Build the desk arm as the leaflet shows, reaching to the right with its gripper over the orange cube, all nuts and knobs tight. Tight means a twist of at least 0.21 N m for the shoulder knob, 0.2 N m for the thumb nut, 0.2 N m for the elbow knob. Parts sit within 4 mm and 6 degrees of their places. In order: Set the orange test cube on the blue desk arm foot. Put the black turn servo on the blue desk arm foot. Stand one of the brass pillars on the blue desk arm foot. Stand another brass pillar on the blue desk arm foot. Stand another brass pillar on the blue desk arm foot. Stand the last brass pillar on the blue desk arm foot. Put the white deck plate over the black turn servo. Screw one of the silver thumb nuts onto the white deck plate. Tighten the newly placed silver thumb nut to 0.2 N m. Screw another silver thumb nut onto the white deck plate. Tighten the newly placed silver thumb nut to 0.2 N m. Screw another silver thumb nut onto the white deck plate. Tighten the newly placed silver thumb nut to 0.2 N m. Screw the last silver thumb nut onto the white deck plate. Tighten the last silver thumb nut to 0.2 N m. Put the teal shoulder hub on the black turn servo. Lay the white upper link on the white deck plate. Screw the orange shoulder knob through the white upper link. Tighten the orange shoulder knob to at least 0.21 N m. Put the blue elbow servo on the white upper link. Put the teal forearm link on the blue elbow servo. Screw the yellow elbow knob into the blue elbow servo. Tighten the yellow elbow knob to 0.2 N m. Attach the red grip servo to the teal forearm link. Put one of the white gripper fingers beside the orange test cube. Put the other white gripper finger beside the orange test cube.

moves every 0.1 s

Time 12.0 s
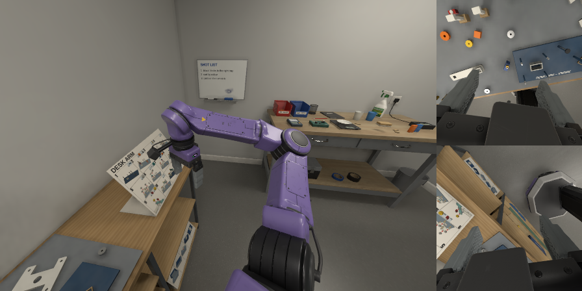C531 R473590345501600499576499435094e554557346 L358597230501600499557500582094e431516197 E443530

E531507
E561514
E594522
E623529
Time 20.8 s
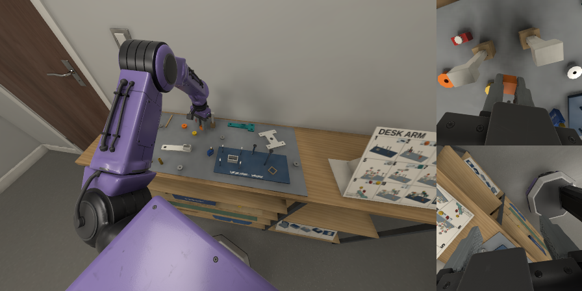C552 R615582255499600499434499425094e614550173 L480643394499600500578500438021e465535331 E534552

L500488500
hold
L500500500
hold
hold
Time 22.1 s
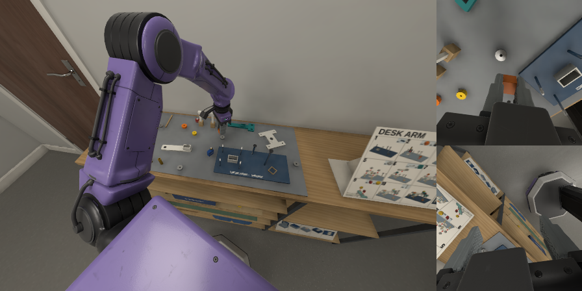C552 R615582255499600499434499425094e614550173 L505631375499600501536501407021e471523319 E534552

L551481460499531500500
L551480460500531500500
L551481460499531500500
L551481460500531499500
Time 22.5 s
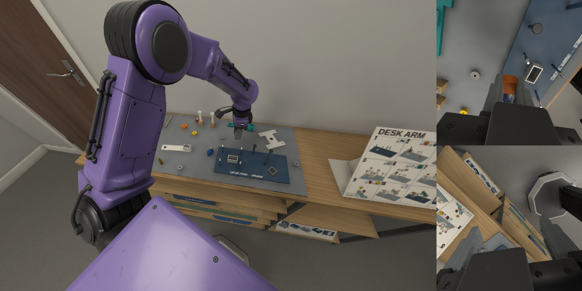C552 R615583255499600499434499425094e614550173 L524623359499600501495501400021e475519312 E534552

L551482461499531500500
L551481461500531500500
L551481462499531500500
L551481462499531499500
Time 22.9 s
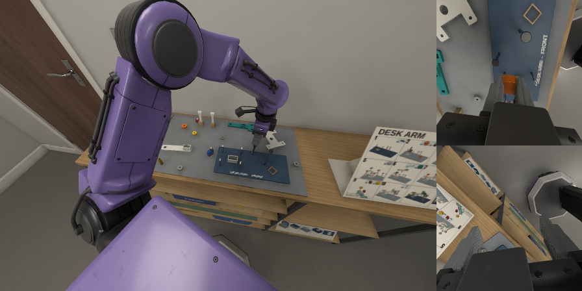C552 R615583255499600499434499425094e614550173 L541617345499600501458500409021e480518308 E534552

L551483462499531499500
L550487463500530499500
L544502468500526500500
L535520474500521500500
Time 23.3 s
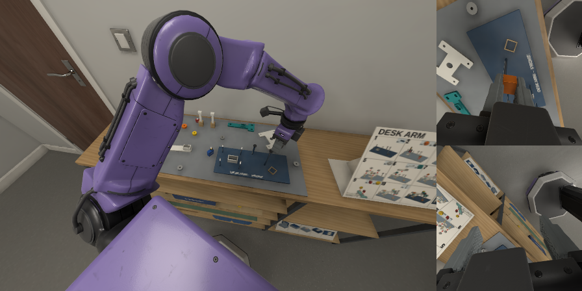C552 R615583255499600499434499425094e614550173 L556613334499600501432500427021e487521305 E534552

L522538484500513500500
L511548493500506499500
L502552499
L499552500
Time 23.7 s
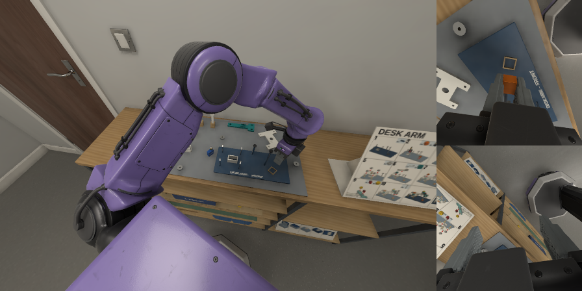C552 R615583255499600499434499425094e614550173 L561630329499600501424500435021e494528307 E534552

L498546500
L499538500
L499526500
L499517500
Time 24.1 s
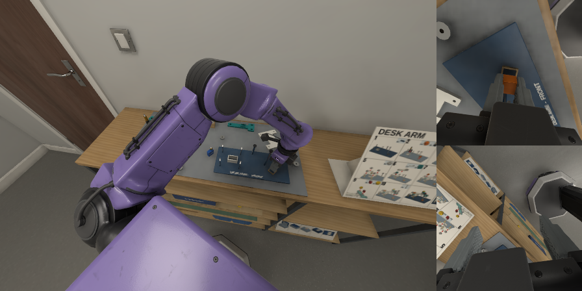C552 R615583255499600499434499425094e614550173 L561643329499600501424500435021e499535309 E534552

L499509501
hold
hold
hold
L501502499
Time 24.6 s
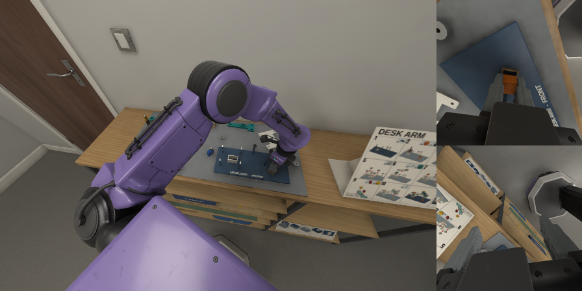C552 R615583255499600499434499425094e614550173 L561644330499600501424500435021e499536309 E534552

L501505499500501500500
L501509499
L500509500
L500507500
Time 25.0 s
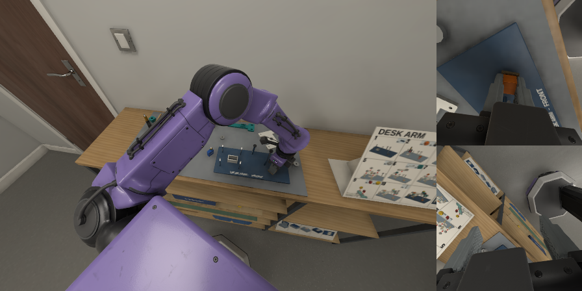C552 R615583255499600499434499425094e614550173 L561647329499600501423500436021e500538310 E534552

hold
hold
hold
L499501500
L499503500
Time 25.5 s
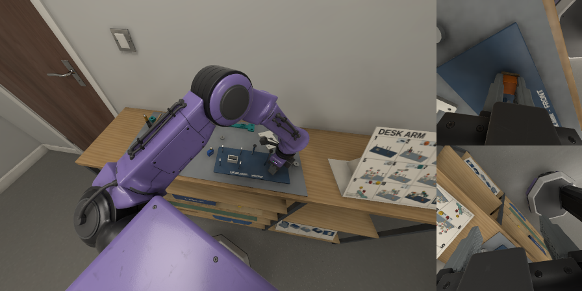C552 R615583255499600499434499425094e614550173 L561648329499600501423500436021e501538310 E534552

hold
L500502500500500500515
L500501500500500500510
hold
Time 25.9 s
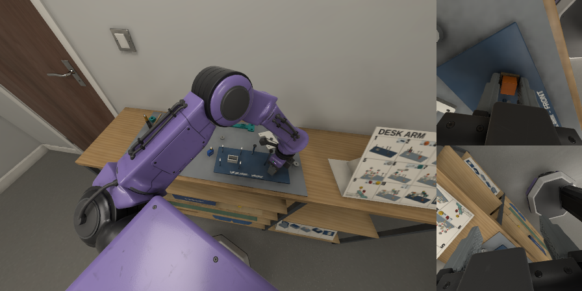C552 R615583255499600499434499425094e614550173 L561649329499600501423500436031e501539310 E534552

hold
L500497500
L500485500
L500470500
L500455500
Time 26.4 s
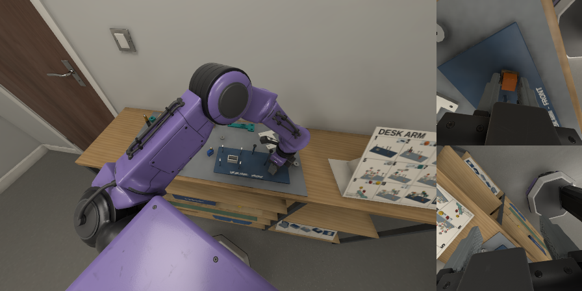C552 R615583255499600499434499425094e614550173 L561644329499600501423500436031e499536309 E534552

L499446499
L496442500500499500500
L492443503499498500527
L477453511499494500500
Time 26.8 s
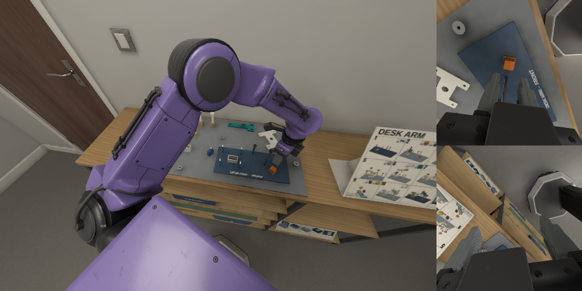C552 R615583255499600499434499425094e614550173 L560625330500600501424501435036e492526307 E534552

L461467518499491500500
L447483525500487501500
L440494527500486501500
L437501529500485501500e465484502
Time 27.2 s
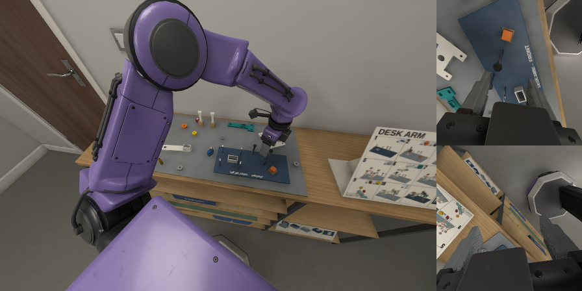C552 R615583255499600499434499425094e614550173 L545617337500600501433501426058e480518307 E534552

L436503529499485500500e464487502
L436503529500484500500e465489502
L436502529500484501500
L437502529500484501500
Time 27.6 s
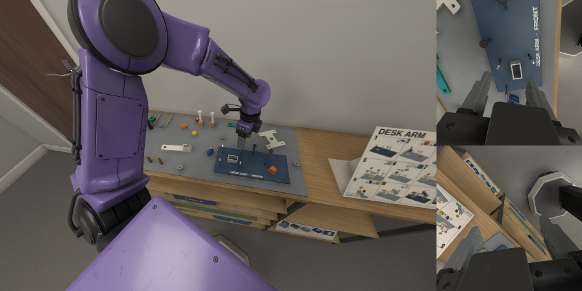C552 R615582255499600499434499425094e614550173 L526617346500600501446501416058e467513308 E534552

L437503529500485501500
L437503528500485501500
L436503528500485501500
L436503528500485501500
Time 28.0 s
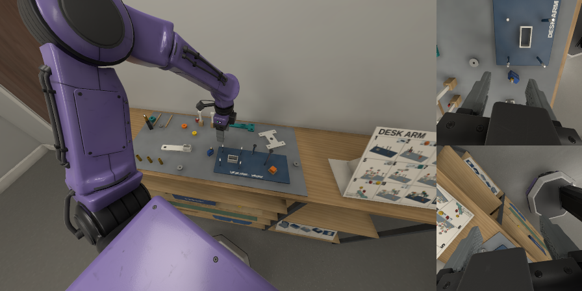C552 R615582255499600499434499425094e614550173 L502618357500600500464500407058e456512310 E534552

L436503529500485501500
L437503529500484501500
L437503529500484501500
L437502528500485501500
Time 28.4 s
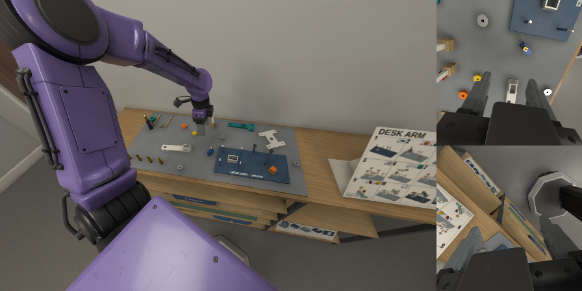C552 R615582255499600499434499425094e614550173 L481619368500600500482500402058e446513311 E534552

L436502528500485501500
L436502528500485501500
L435503529501485501500
L436503529501485501500
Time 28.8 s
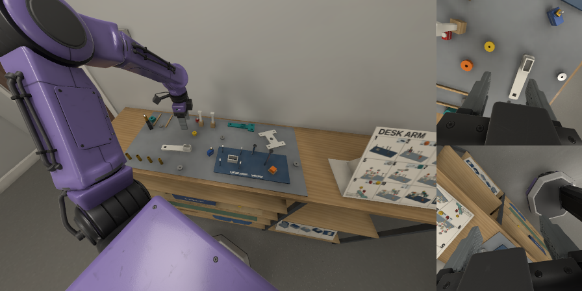C552 R615582255499600499434499425094e614550173 L462619377500600500498500400058e437516314 E534552

L437503529501484500500
L437502528500484500500
L437502528500484501500
L437502528500485501500
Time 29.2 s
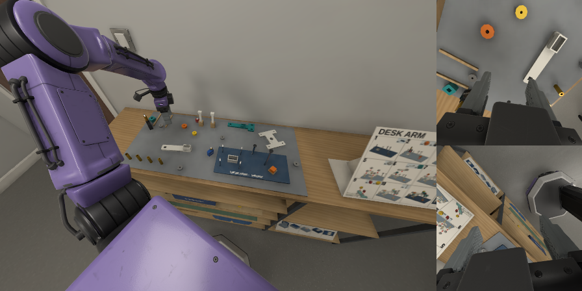C552 R615582255499600499434499425094e614550173 L438620388500600500519500402058e430521318 E534552

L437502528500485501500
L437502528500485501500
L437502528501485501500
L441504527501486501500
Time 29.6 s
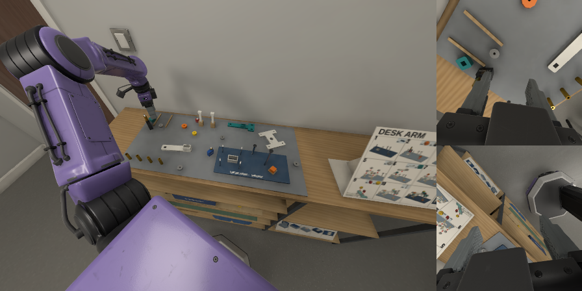C552 R615582255499600499434499425094e614550173 L420621397500600499534499406058e424530324 E534552

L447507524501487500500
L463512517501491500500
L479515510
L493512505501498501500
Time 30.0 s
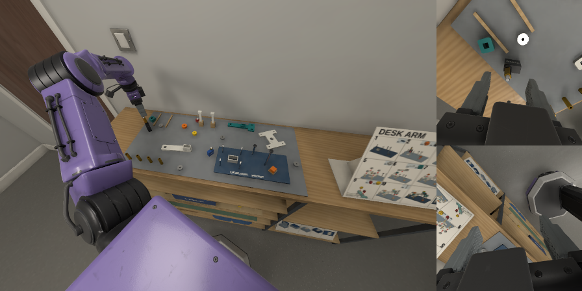C552 R615582255499600499434499425094e614550173 L403625405500600499547499412058e420541329 E534552

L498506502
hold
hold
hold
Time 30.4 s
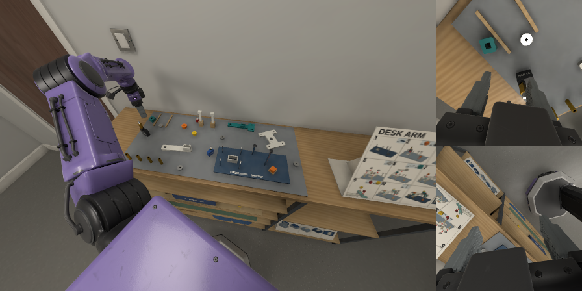C552 R615582255499600499434499425094e614550173 L402626406499600500548500412058e420542330 E534552

L500494491500490500500
L499489481500478500500
L498488468500465500500
L497493462500458500500
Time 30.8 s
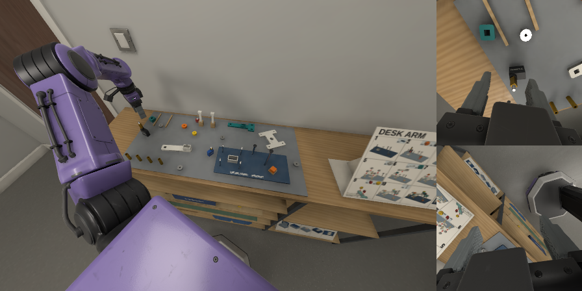C552 R615582255499600499434499425094e614550173 L402624399499600500570501429058e421535326 E534552

L498503468499466500500
L498510480499478500500
L499511492
hold
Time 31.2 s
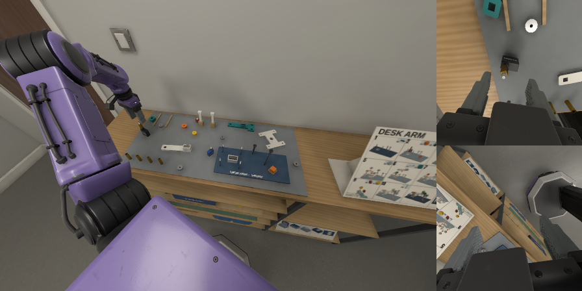C552 R615582255499600499434499425094e614550173 L401626392499600500586501449058e423530322 E534552

hold
L501500499
hold
L501502500
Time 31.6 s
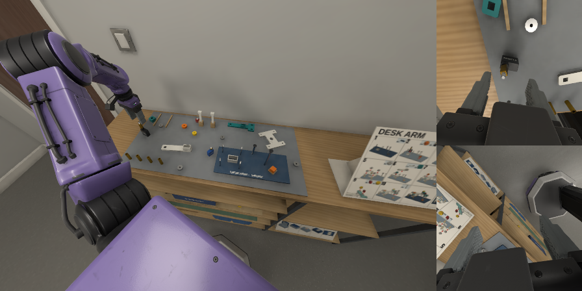C552 R615582255499600499434499425094e614550173 L401626392499600499586500449058e423530323 E534552

L500510500
L499521500500501500500
L499530499500502500500
L499534499
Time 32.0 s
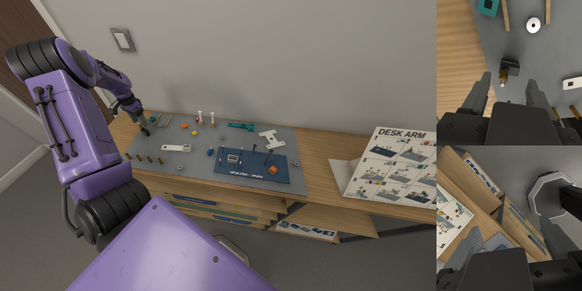C552 R615582255499600499434499425094e614550173 L401632392499600499585500448058e422532325 E534552

L500533499500502500500
L501530500
L501525500
L501520500
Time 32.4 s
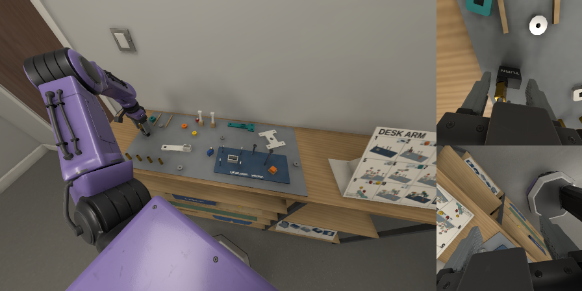C552 R615582255499600499434499425094e614550173 L401644392499600499585500447058e421538328 E534552

L500513500
hold
hold
hold
L500499500500500500460
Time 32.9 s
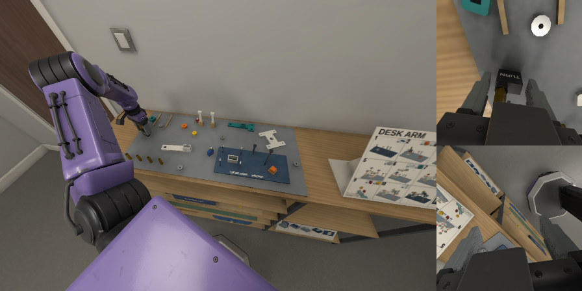C552 R615582255499600499434499425094e614550173 L401646392499600499585500447058e421540329 E534552

L500500500500500500460
L500500500500500500460
L500500499500500500490
L500498499500500499490
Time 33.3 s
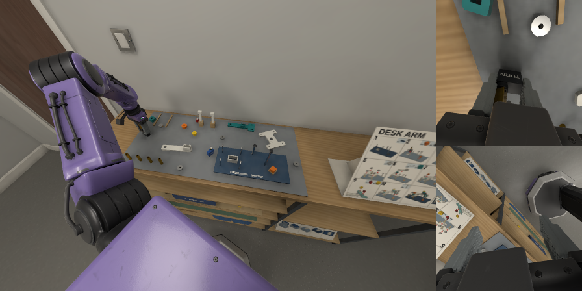C552 R615582255499600499434499425094e614550173 L401646392499600499585500447039e421540329 E534552

L500488499500500500490
L501476500
L501470500
L501472500500500500500
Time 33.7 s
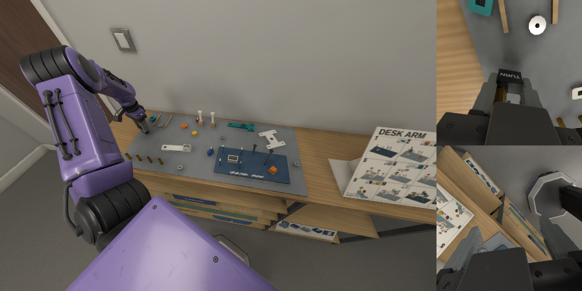C552 R615582255499600499434499425094e614550173 L401641392499600499585501447039e422536326 E534552

L500483500
L499492500
hold
L500500500
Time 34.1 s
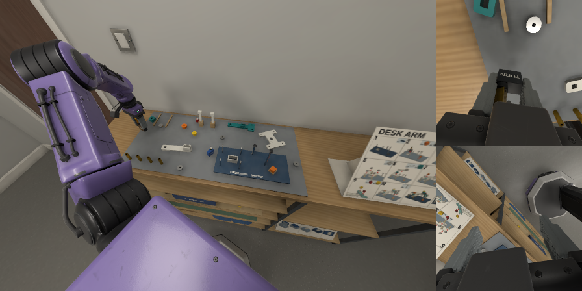C552 R615582255499600499434499425094e614550173 L401636392499600499585500447039e422534325 E534552

hold
hold
hold
L516498493500499500500
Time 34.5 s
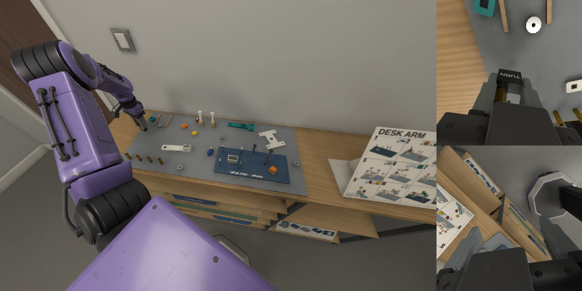C552 R615582255499600499434499425094e614550173 L401636392499600499585500447039e422534325 E534552

L534495487500497500500
L552492480500496500500
L561490477500495500500
L564490476500494500500
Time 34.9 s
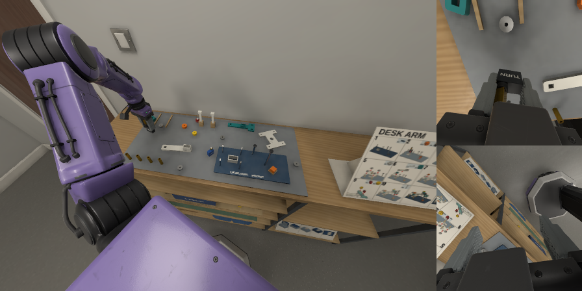C552 R615582255499600499434499425094e614550173 L416634386499600500587501450039e430526322 E534552

L565491476499494499500
L565491476499494499500
L565491475499494499500
L566491474500494499500
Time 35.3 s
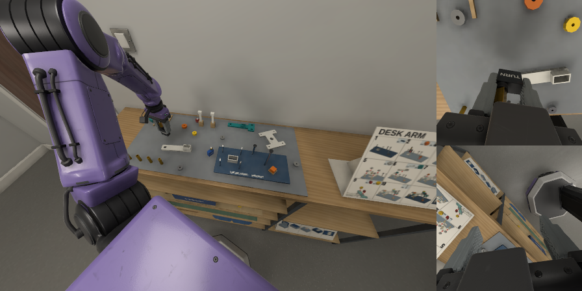C552 R615582255499600499434499425094e614550173 L435631379499600500590501456039e443517317 E534552

L566491474500494499500
L566491474500495499500
L566491475499495500500
L566491475499495500500
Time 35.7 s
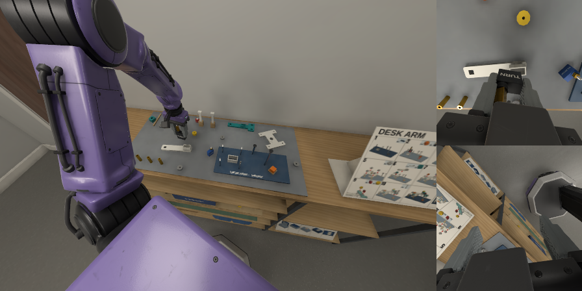C552 R615582255499600499434499425094e614550173 L460628368499600500593501463039e456512309 E534552

L567491475499494499500
L567491475500494499500
L567491475500494499500
L567492475500494499500
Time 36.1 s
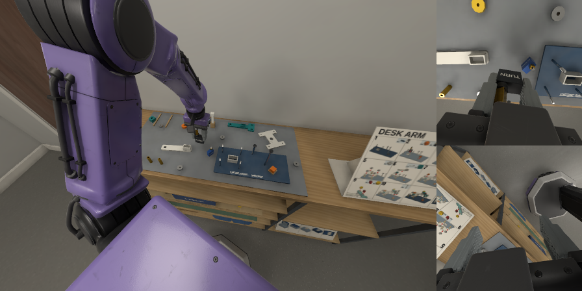C552 R615582255499600499434499425094e614550173 L483625359499600500595501469039e469510301 E534552

L568492475499494499500
L567492476499495499500
L565495476499495499500
L557507479500495499500e521508494
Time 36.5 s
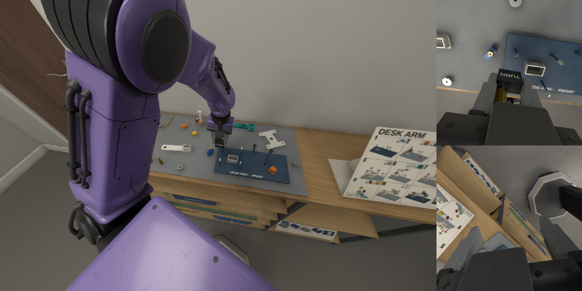C552 R615582255499600499434499425094e614550173 L503623351499600499597501475039e480511293 E534552

L547521483500496499500e516511508
L530530490e509513519
L516531495e508513520
L506525499
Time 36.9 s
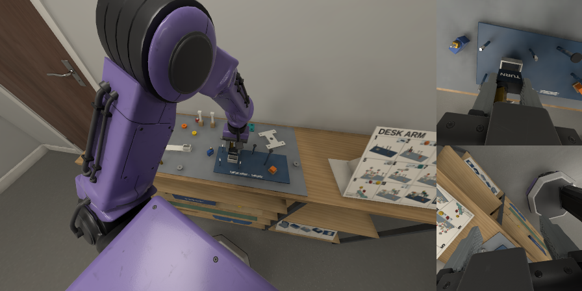C552 R615582255499600499434499425094e614550173 L518631345499600499598501479039e485515296 E534552

L502517499
L501509500
hold
hold
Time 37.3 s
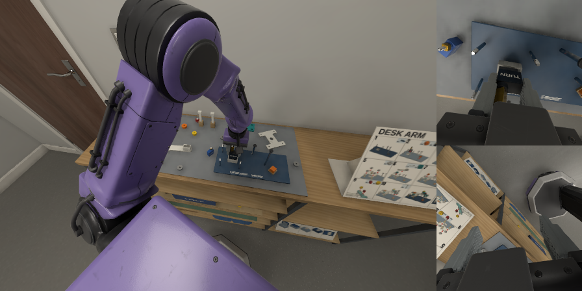C552 R615582255499600499434499425094e614550173 L518636345500600499598500479039e486517299 E534552

hold
hold
L499502499
L499504499500499500500
L499508499
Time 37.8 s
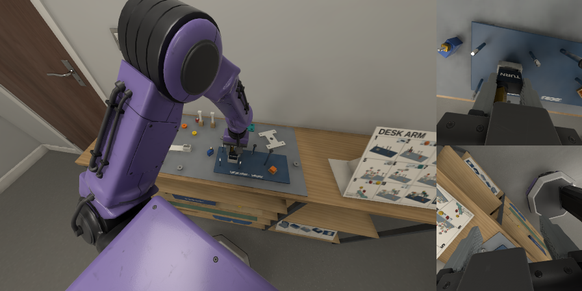C552 R615582255499600499434499425094e614550173 L518636345500600499598500479039e486517299 E534552

L499509500
L500507500
hold
hold
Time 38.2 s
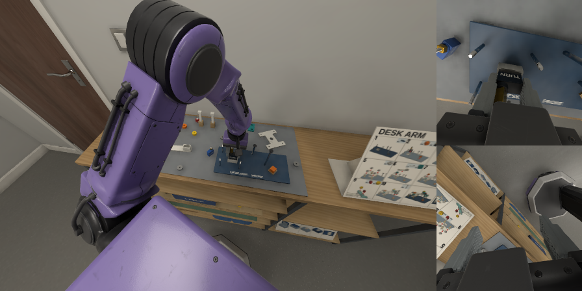C552 R615582255499600499434499425094e614550173 L518639345500600500598500480039e487518300 E534552

hold
L500503499
L500506499
L500509499
L500510499
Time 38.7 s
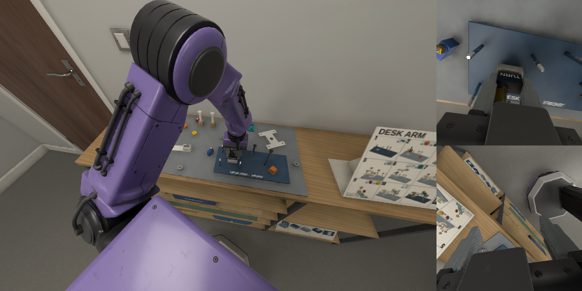C552 R615582255499600499434499425094e614550173 L518640345500600500598500480039e488519301 E534552

L500510498
L500509498
hold
hold
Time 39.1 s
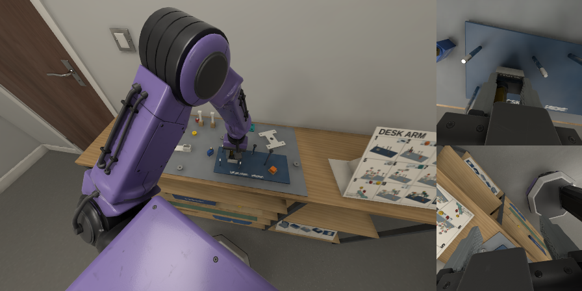C552 R615582255499600499434499425094e614550173 L518643345500600500598500480039e489521302 E534552

hold
L500501498499500500514
L500501498499500500512
hold
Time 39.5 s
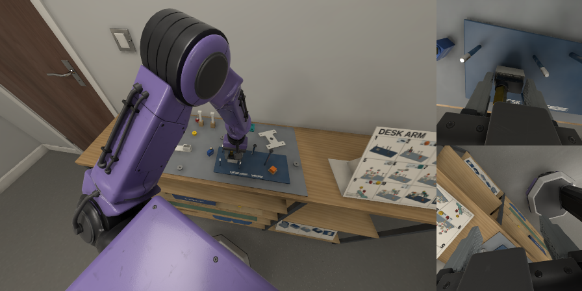C552 R615582255499600499434499425094e614550173 L518644345499600499598500480051e489521303 E534552

hold
L500498501
L500487501
L500473501
L499461500
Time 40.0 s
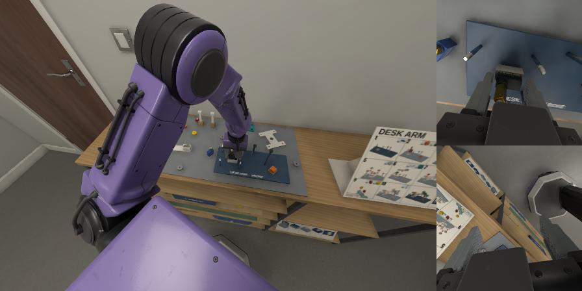C552 R615582255499600499434499425094e614550173 L518640345500600499598500480051e488519301 E534552

L497456500500500500479
L491456500
L482461501
L463473501
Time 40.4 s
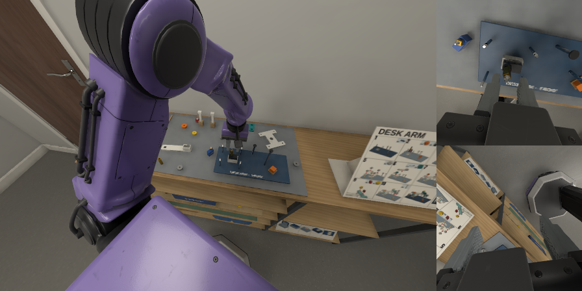C552 R615582255499600499434499425094e614550173 L516625345500600500598500480030e481512294 E534552

L446486501
L433498502
L429504502
L428507503
